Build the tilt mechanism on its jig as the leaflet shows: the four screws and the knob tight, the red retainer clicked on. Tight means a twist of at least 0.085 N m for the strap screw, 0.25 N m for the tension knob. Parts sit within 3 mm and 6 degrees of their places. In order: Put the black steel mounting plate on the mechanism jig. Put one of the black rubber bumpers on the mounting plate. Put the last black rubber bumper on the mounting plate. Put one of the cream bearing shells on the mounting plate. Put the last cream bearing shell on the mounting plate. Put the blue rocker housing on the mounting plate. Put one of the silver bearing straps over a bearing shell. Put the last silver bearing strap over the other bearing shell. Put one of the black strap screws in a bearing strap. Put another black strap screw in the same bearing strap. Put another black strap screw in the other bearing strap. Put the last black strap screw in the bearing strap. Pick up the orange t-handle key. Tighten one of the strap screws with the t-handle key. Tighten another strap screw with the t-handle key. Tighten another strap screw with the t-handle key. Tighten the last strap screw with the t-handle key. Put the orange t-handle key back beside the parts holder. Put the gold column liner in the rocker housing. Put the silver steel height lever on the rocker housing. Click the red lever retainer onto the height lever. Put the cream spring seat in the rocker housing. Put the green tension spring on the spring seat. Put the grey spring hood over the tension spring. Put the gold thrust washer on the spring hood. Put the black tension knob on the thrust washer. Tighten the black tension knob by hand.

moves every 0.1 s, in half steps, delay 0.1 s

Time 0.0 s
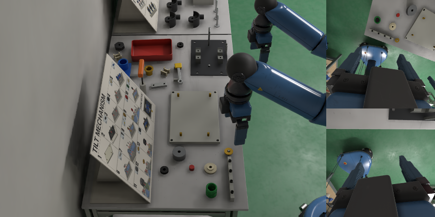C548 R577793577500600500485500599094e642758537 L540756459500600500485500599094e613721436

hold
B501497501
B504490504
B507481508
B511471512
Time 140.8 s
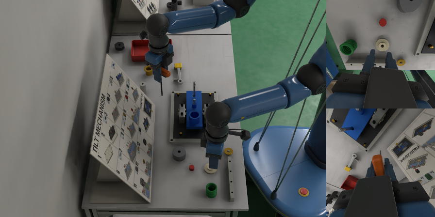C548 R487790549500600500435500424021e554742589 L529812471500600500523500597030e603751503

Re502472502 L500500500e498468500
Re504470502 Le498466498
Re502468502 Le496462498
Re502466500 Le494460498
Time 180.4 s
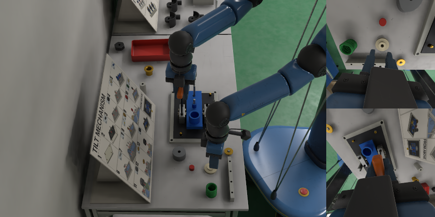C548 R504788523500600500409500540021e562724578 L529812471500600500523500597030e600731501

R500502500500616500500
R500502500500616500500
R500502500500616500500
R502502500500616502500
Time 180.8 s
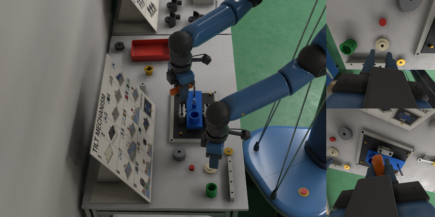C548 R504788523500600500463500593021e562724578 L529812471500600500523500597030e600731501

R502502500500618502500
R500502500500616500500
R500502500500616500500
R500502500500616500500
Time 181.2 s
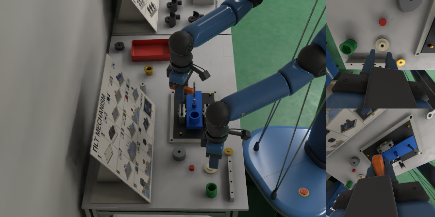C548 R504788523500600500559500581021e562724578 L529812471500600500523500597030e600731501

R500502500500616500500
R500502500500616500500
R500502500500616502500
R502502500500616502500
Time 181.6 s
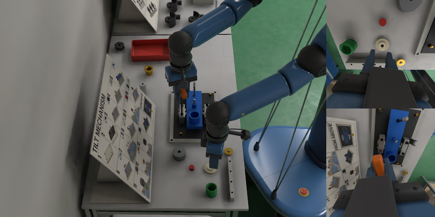C548 R504788523501600500599499515021e562723578 L529812471500600500523500597030e600731501

R500500500500608502500
R500494500500566500500
R500488500500514500500
R500488500500456500500
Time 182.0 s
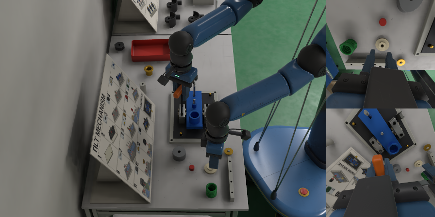C548 R504788523500600500584500446021e562724578 L529812471500600500523500597030e600732501

R502494500500410500500
R502498500500392500500
R502498500500388500500
R500500500500388500500
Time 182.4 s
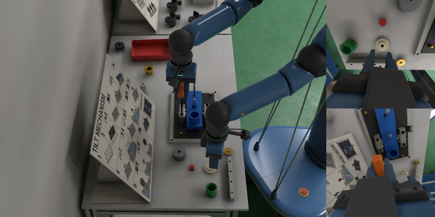C548 R504786523500600500600500509021e562724578 L529812471500600500523500597030e600731501

R500500500500388498500
R500500500500388498500
R500498500500390500500
R500498500500390500500
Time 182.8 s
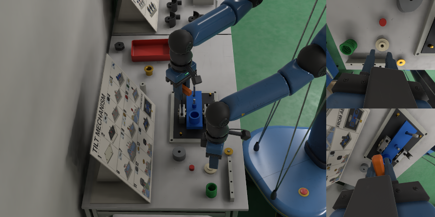C548 R504786523500600500558500582021e562724578 L529812471500600500523500597030e600731501

R502498500500388500500
R502500500500388500500
R500500502500388500500
R500500502500388500500
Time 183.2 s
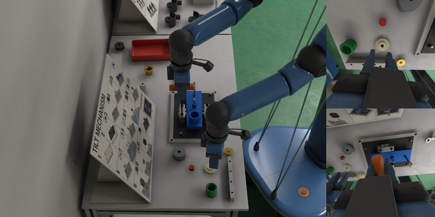C548 R505786523500600500476500597021e562724578 L529812471500600500523500597030e600731501

R500500500500388498500
R500498500500388500500
R500498500500388500500
R502500500500388500500
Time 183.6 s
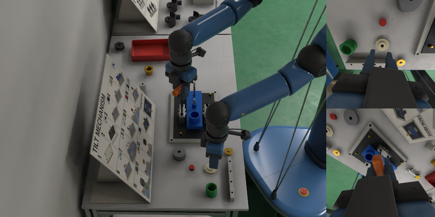C548 R504786523500600500410500545021e562724578 L529812471500600500523500597030e600731501

R502498500500388500500
R502498500500388500500
R500500500500396500500
R500500500500436500500
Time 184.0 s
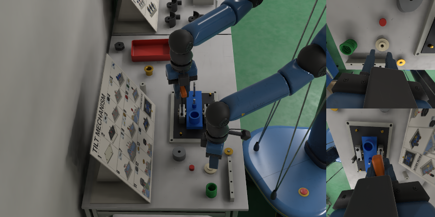C548 R505786523500600500408500462021e562724578 L529812471500600500523500597030e600731501

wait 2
R500498500500500500500
hold
R500500502
R500506502
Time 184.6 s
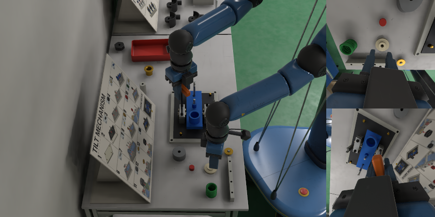C548 R504786523500600500416500445021e562724578 L529812471500600500523500597030e600731501

R500510500500508500500
R500508500500544500500
R500502500500584500500
R500502500500602502500
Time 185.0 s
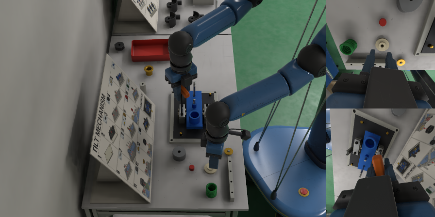C548 R504788523500600500406500466021e562724578 L529812471500600500523500597030e600731501

R500502500500604502500
R500502502500604500500
R500502502500606500500
R500502502500606500500
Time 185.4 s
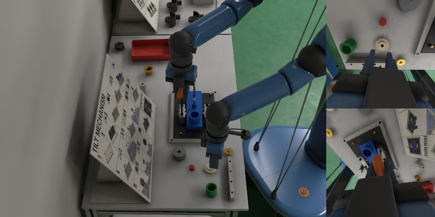C548 R504788523500600500410500545021e562724578 L529812471500600500523500597030e600731501

R500502500500606500500
R500502500500604500500
R500502500500604500500
R500502500500606500500
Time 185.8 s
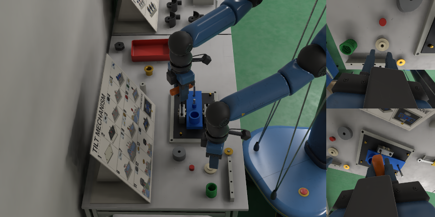C548 R504788523500600500461500592021e562724578 L529812471500600500523500597030e600731501

R500502500500606500500
R500502500500604502500
R500502500500604502500
R500502500500606500500
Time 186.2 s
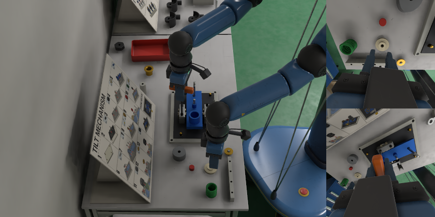C548 R504788523500600500549500587021e562724578 L529812471500600500523500597030e600731501

R500502500500606500500
R500502500500604500500
R500502500500604502500
R500502500500604502500
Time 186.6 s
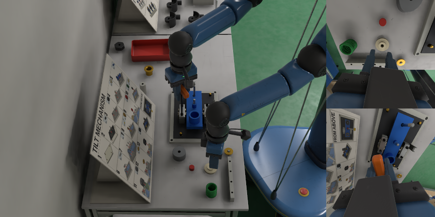C548 R504788523500600500597499524021e562724578 L529812471500600500523500597030e600731501

R500502500500598500500
R500502500500560500500
R500502500500520500500
hold
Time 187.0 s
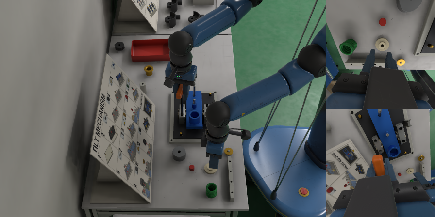C548 R504788523500600500595500470021e562724578 L529812471500600500523500597030e600731501

hold
R500502500500530500500
R500500500500554500500
R500494500500540500500
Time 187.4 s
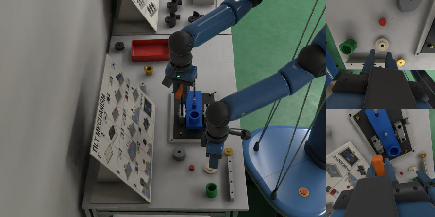C548 R504788523500600500592500460021e562724578 L529812471500600500523500597030e600731501

R500488500500508500500
R500486500500460500500
R498486500500418500500
R500492502500402502500
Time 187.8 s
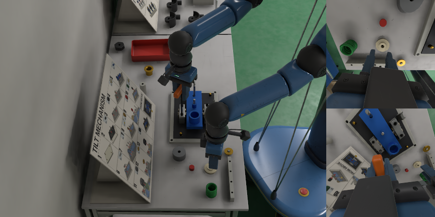C548 R504786523500600500594500465021e562724578 L529812471500600500523500597030e600731501

R502500502500400500500
R502502500500400500500
R500500500500406500500
R500500500500442500500
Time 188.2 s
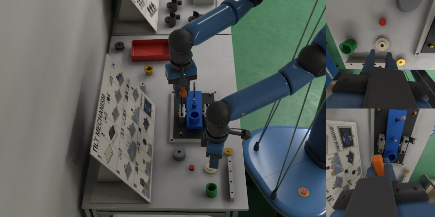C548 R504786524500600500595500531021e562724578 L529812471500600500523500597030e600731501

hold
R500500500500498500500
hold
R502498502
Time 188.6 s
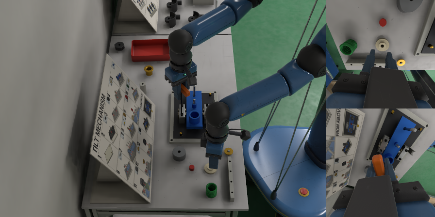C548 R504786523500600500584500555021e562724578 L529812471500600500523500597030e600731501

hold
R500500500
hold
hold
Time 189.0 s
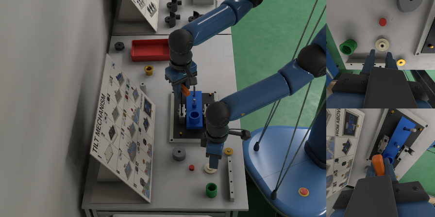C548 R504786524500600500584500554021e562724578 L529812471500600500523500597030e600731501

hold
R502500500
R504506500
R502512500500502500500
R500508500500516500500
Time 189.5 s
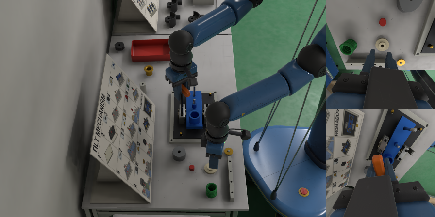C548 R504788523500600500584500554021e562724578 L529812471500600500523500597030e600731501

R500502500500530500500
R500502500500522500500
hold
hold
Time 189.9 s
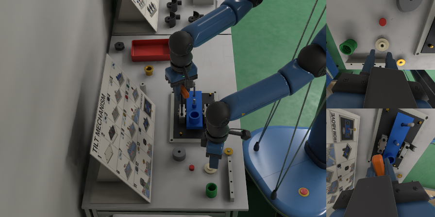C548 R504788523500600500591500542021e562724578 L529812471500600500523500597030e600731501

R500500500500486500500
R502498500500472500500
R502482500500478500500
R502464500500488500500
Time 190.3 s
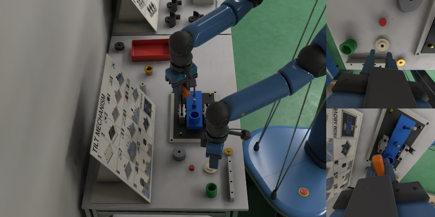C548 R504786523500600500584500554021e563724578 L529812471500600500523500597030e600731501

R502454500500480500500
R504452500500462500500
R506468500500434500500
R508490500502412498500
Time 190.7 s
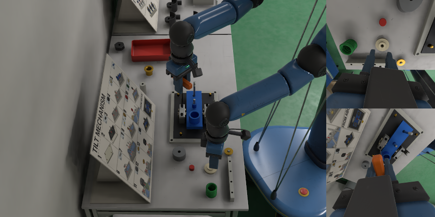C548 R505778523499600500570501572021e563725578 L529812471500600500523500597030e600731501

R510500498502404498500
R512498499500400500500
R516500501500396500500
R520500501500396500500
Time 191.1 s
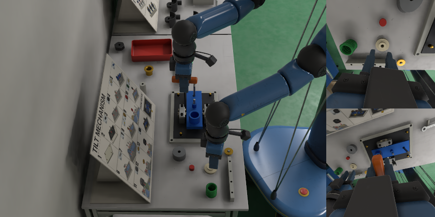C548 R508778523500600501492499600021e565726579 L529812471500600500523500597030e600731501

R522498499500398500500
R524498499500398500500
R524500499500398498500
R526500499500396498500
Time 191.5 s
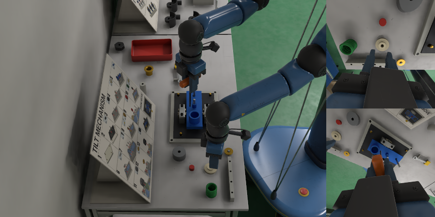C548 R512777523500600500430500572021e567728580 L529812471500600500523500597030e600731501

R530500499500396500500
R530498499500398500500
R528498499500398500500
R526500499500398500500
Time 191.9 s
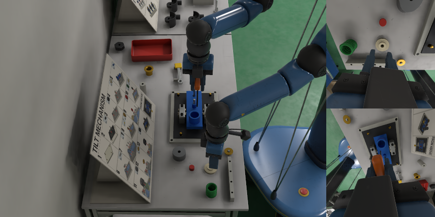C548 R519777523500600500400500491021e572732581 L529812471500600500523500597030e600731501

R522500499500396500500
R520500499500396500500
R518500499500398500500
R516498501500398500500
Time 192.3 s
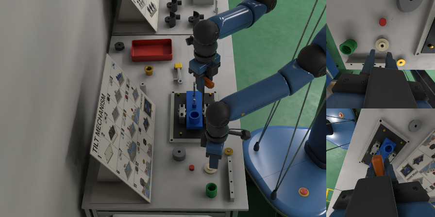C548 R524778522500600500437500422021e575734582 L529812471500600500523500597030e600731501

R514498501500396500500
R512502501500398500500
R508514500500412500500
R506526500500432500500
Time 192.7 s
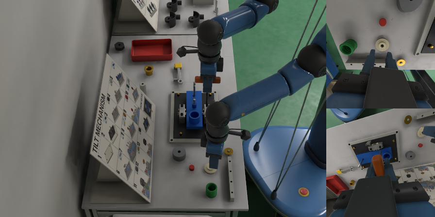C548 R526779522500600500507500400021e576735583 L529812471500600500523500597030e600731501

R504530500500458500500
R502530500500480500500
R500520500
R500508500
